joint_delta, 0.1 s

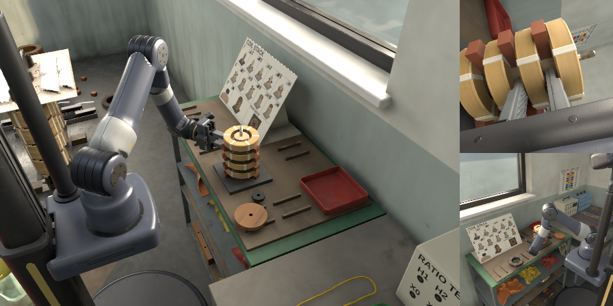R joints -47 64 93 -79 95 67, 475 126 133, 57 -82 0, 0 0 100, 25. Torso joints 531. Base. Camera 119 -799 881, 28 73 -62, 92 -39 -4

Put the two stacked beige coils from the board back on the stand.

R499496503502497494513
